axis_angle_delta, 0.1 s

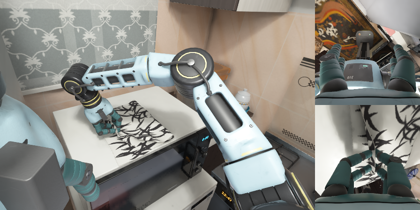R 465 -507 34, -26 -26 -93, -66 -66 37, 0, tips 19 3 125, 19 17 133, -19 15 133, -19 3 122. L 344 -64 282, 0 0 -100, 0 -100 0, 112, tips 19 66 131, 19 -66 131, -19 -66 131, -19 66 131. Camera 254 -27 458, 10 -85 -53, -98 -16 7

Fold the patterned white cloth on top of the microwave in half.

right position: 0.1 0.6 -0.1; rotation: 0.71 -0.71 0.00 11.4; thumb: 0.0 0.2 -0.1; index: 0.0 -0.5 -0.2; middle: 0.0 -0.4 -0.2; ring: 0.0 0.4 -0.3
left position: -0.1 -0.1 0.0; rotation: -0.16 -0.99 0.02 0.1
